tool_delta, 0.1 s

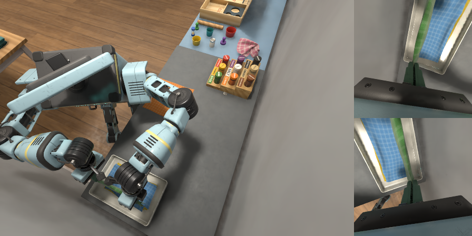R -372 743 97, -13 95 -28, -39 -31 -87, 2. L -192 742 15, -13 95 -28, 40 31 87, 2. Base. Camera 927, -4 89 45, 100 4 0

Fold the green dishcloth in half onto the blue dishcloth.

R500514510496500501501 L501485509504500500501
